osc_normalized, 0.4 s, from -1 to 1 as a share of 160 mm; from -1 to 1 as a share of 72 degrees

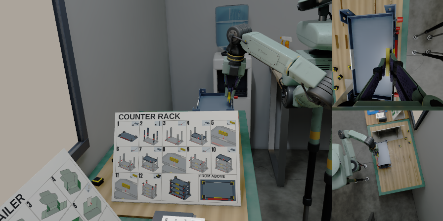R 507 98 259, 15 -20 -97, -99 -1 -15, 8. Base. Camera 509 1315 627, 20 -92 -33, -98 -19 -7

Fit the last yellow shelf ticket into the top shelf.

[-0.071, 0.019, -0.023, -0.005, -0.007, 0.003, 1.00, 0.000, 0.000, 0.000]
